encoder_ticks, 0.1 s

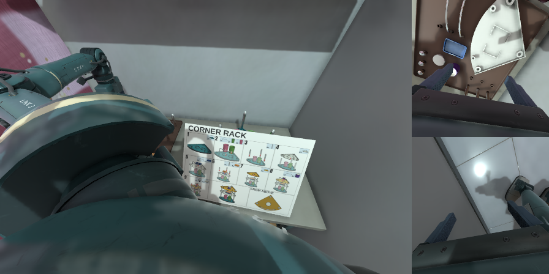R joints -16 25 -37 35 -137 10 -32, 32 -377 443, 1 -3 -100, -53 85 -3, 110. L joints 90 117 -91 68 -89 89 -86, 107 752 1011, 0 0 -100, 60 80 0, 110. Torso joints 452. Base. Head 52 46. Camera 79 63 1381, 43 55 -72, 78 -62 0
1863,2331,1627,2449,495,2167,1683,110,3068,3382,1007,2825,1034,3056,1070,110,452,0,0,2048,2636,2570

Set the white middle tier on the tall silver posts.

1863,2331,1627,2449,494,2168,1683,110,3068,3383,1007,2809,1035,3050,1063,110,452,0,0,2048,2635,2570
